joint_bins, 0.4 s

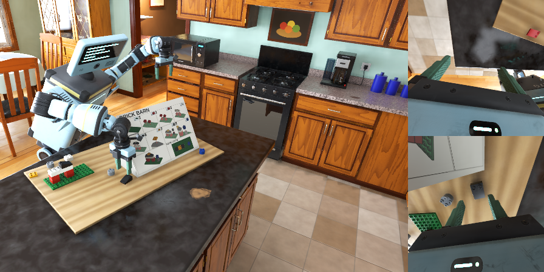R joints -15 129 27 84 122 -75 124, 528 -462 78, -1 0 -100, 93 -37 -1, 54. L joints 162 46 -105 87 -59 110 14, 471 302 293, 0 0 -100, -47 -88 0, 110. Torso joints 405. Base. Camera 1025 -1449 831, -13 87 -47, 98 18 7

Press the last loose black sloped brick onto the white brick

124 130 129 125 129 130 126 124 128 128 128 128 128 128 128 255 128 128 128 128
